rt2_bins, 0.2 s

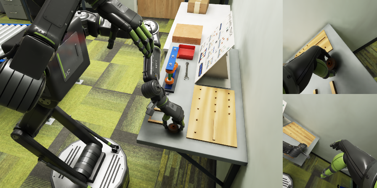R 405 -136 1281, 0 0 -100, 100 0 0, 96, tips 15 -12 123, 21 106 124, 4 106 125, -13 107 122, -28 104 102. L 536 -6 818, 0 0 -100, -100 -1 0, 29, tips 15 -16 125, 16 -76 126, 6 -44 73, -10 -40 65, -21 -39 59. Base. Camera 596 -657 1599, -22 71 -67, 96 27 -3

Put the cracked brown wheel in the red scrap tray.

0 128 128 128 128 128 128 0 128 128 128 128 128 128 128 128 128 128 128 128 128 128 128 128 128 128 128 128 128 221 128 126 127 128 130 127 128 128 128 128 128 128 128 128 128 128 128 128
